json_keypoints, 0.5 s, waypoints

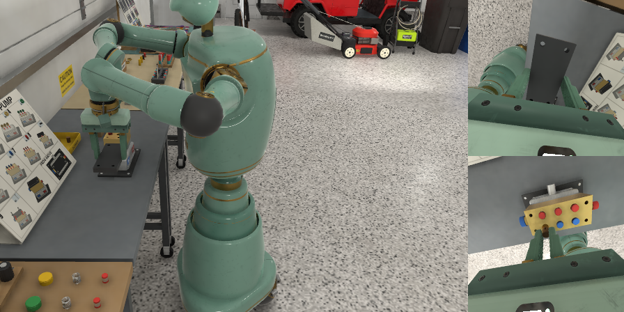R 385 48 1021, 0 0 -100, -21 -98 0, 13. L 398 320 1053, 0 0 -100, 98 -21 0, 58. Base. Camera 331 1276 1567, -24 -84 -49, -97 25 4
{"right": {"points": [384.8, 47.9, 1141.4, 388.3, 63.5, 1021.4, 381.5, 31.7, 1021.5]}, "left": {"points": [397.6, 320.3, 1172.7, 436.0, 312.1, 1052.8, 359.8, 328.2, 1052.6]}, "base": [0.0, 0.0, 0.000]}

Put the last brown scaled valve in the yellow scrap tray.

{"right": {"points": [490.1, -46.7, 1118.7, 492.2, -37.1, 998.7, 487.8, -56.7, 998.8]}, "left": {"points": [397.4, 319.8, 1173.6, 423.6, 314.3, 1053.7, 372.1, 325.2, 1053.6]}, "base": [0.0, -0.1, 0.000]}
